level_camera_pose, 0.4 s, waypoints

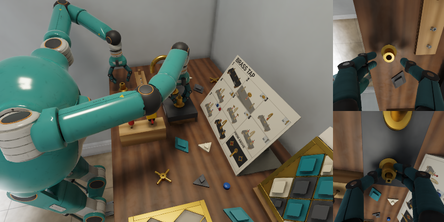R 46 595 773, 0 100 -1, 91 0 41, 22, tips 0 -21 146, 12 19 146, -12 18 146. L -263 624 997, 0 100 0, 99 0 11, 53, tips 0 35 145, 12 -34 146, -12 -34 146. Base. Camera 692, -1 65 76, 100 2 0
R512649443500600499591500541022t500500500i500500500m500500500 L434656499500600500599500511053t500500500i500500500m500500500 B500500500

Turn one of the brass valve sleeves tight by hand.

R512649444501600499592499460008t500519493i500488496m500487496 L434656499500600500599500511052i500501500
